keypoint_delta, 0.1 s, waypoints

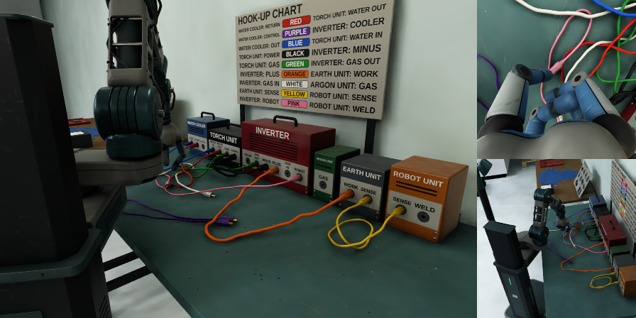R -249 312 988, -3 98 20, 99 0 17, 25, tips 0 -22 158, -13 0 129, 0 22 157, 23 0 97. Base. Camera 391, -1 28 96, 100 2 0

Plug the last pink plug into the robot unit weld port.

R494520519505499501496499500t500501500i500500500m500500500r501500502 B500500500
